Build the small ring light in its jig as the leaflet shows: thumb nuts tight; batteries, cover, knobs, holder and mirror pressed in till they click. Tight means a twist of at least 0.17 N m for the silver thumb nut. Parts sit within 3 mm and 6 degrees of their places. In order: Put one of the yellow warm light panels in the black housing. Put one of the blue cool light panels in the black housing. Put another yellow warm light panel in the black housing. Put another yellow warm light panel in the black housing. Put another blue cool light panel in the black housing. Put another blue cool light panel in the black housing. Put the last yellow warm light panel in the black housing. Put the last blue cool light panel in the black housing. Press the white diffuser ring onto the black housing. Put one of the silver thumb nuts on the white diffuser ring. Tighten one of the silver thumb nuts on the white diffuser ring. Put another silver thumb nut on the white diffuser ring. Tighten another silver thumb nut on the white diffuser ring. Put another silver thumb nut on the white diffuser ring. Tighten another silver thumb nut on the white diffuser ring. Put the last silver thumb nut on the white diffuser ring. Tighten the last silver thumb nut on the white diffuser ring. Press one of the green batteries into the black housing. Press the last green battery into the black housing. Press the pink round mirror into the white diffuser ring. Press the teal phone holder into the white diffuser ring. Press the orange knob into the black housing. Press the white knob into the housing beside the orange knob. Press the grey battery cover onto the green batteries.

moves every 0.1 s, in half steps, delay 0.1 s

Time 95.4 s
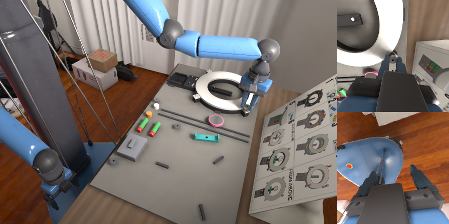C544 R406713356500600500453500412094e355598381 L578645415499600498579499439022e502585440

hold
hold
L500502500501500499500
L500506500504508499500
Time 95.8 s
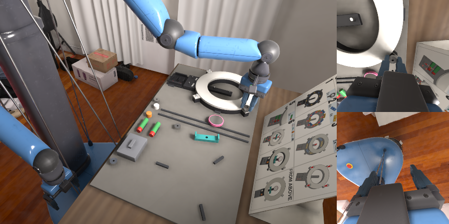C544 R406713356500600500453500412094e355598381 L578646415499600498579500439021e502585440

L500508500503546497500
L500506500500586500500
L501506501500604500500
L501508501500608500500
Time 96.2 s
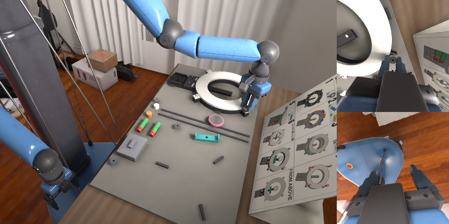C544 R406713356500600500453500412094e355598381 L578646415500600500546500411021e502585439

L501508501500610500500
L501508501500610500500
L503508500500608500500
L503508500500610500500
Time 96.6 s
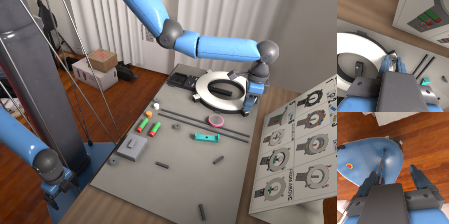C544 R406713356500600500453500412094e355598381 L578646415500600500466500406021e502585439

L503508500500610500500
L503508500500610500500
L503506500500608500500
L501506499500608500500
